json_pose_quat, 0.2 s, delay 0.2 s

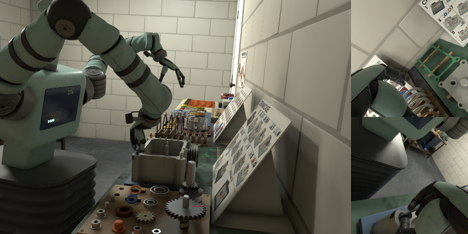R 398 -30 961, 0 0 -100, -69 73 0, 8, tips 15 25 90, 15 54 92, 5 37 62. L 354 422 1132, 0 0 -100, -99 -16 0, 81, tips 13 10 103, 18 -89 104, 3 -90 105. Camera 741 -872 1241, -26 95 -18, 96 28 6
{"right": {"position": [0.398, -0.030, 0.961], "rotation": [0.002, -0.371, 0.929, 0.001], "gripper": 0.008, "thumb": [0.015, 0.025, 0.090], "index": [0.015, 0.054, 0.092], "middle": [0.005, 0.037, 0.062]}, "left": {"position": [0.354, 0.422, 1.132], "rotation": [0.000, 0.760, -0.650, 0.000], "gripper": 0.081, "thumb": [0.013, 0.010, 0.103], "index": [0.018, -0.089, 0.104], "middle": [0.003, -0.090, 0.105]}}

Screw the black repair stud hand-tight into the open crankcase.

{"right": {"position": [0.397, -0.028, 0.962], "rotation": [0.001, -0.477, 0.879, 0.000], "gripper": 0.007}, "left": {"position": [0.352, 0.424, 1.132], "rotation": [0.000, 0.760, -0.649, 0.001]}}
